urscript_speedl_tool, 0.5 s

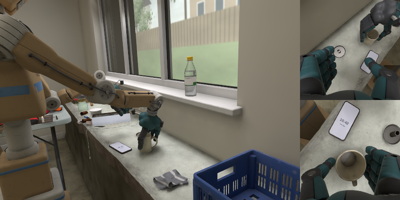R -58 481 1115, -26 94 22, 39 -10 91, 95, tips 0 -62 181, 43 59 184, 14 59 184, -14 59 184, -43 59 184. L -190 344 1303, 55 82 -18, -28 -2 -96, 96, tips 0 62 181, 43 -59 184, 14 -59 184, -14 -59 184, -43 -59 184. Camera 547, -1 22 98, 100 6 0

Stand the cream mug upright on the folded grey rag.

speedl(in_tool([0.000, 0.000, 0.003, 0.00, 0.00, 0.00]), a=5) # right
rq_move(130) # right
set_thumb([0.000, 0.023, 0.000]) # right
set_index([0.000, -0.022, 0.000]) # right
set_middle([0.000, -0.022, 0.000]) # right
set_ring([0.000, -0.022, 0.000]) # right
set_little([0.000, -0.022, 0.000]) # right
speedl(in_tool([0.000, 0.000, 0.000, 0.00, 0.00, 0.00]), a=5) # left
rq_move(99) # left
set_thumb([0.000, 0.000, 0.000]) # left
set_index([0.000, 0.000, 0.000]) # left
set_middle([0.000, 0.000, 0.000]) # left
set_ring([0.000, 0.000, 0.000]) # left
set_little([0.000, 0.000, 0.000]) # left
